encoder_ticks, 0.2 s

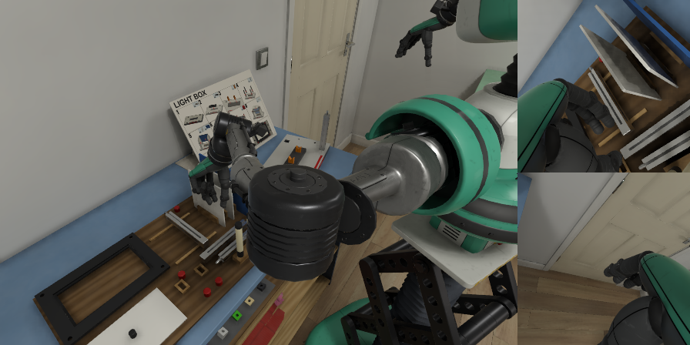R joints -1 116 22 116 100 -63 38, 446 -306 1251, 0 0 -100, 100 0 0, 96, tips 15 -12 123, 21 106 124, 4 106 125, -13 107 122, -28 104 102. L joints 58 110 -64 126 73 -67 41, 322 469 1050, -29 7 -95, -90 -35 25, 27, tips 15 -26 125, 23 -68 126, 6 -68 125, -10 -40 66, -22 -39 60. Torso joints 351. Base. Camera -211 638 1554, 70 -38 -60, -48 -88 -1
2031,3367,2304,3372,3183,1326,2478,96,15,-12,123,21,106,124,4,106,125,-13,107,122,-28,104,102,2707,3303,1321,3483,2880,1288,2518,27,15,-26,125,23,-68,126,6,-68,125,-10,-40,66,-22,-39,60,351,0,0,2048

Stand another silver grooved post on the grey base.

2030,3367,2304,3371,3183,1327,2477,96,15,-12,123,21,106,124,4,106,125,-13,107,122,-28,104,102,2678,3298,1278,3485,2825,1343,2554,26,15,-26,124,23,-68,126,6,-68,125,-10,-40,65,-21,-39,59,351,0,0,2048
